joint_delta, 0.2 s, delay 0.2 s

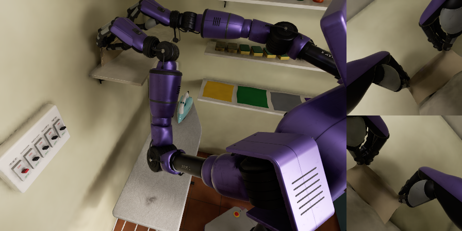R joints 102 -12 -109 32 -122 -7 -132, 1096 318 1611, 62 55 -56, 30 49 82, 0, tips 26 68 219, 37 91 221, 6 89 220, -22 88 213, -48 92 191. L joints 49 14 -15 110 -34 -78 22, 933 496 1612, 64 54 -54, -52 -22 -83, 0, tips 25 -67 219, 37 -89 220, 7 -86 219, -22 -88 213, -49 -92 191. Torso joints 730. Camera -97 732 2089, 63 -37 -69, -50 -87 2

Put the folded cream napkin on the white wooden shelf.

R461524590529437525460500t503521493i498487495m501494497r500500500l500500500 L479496494502484509514500t502477493i499509496m500503499
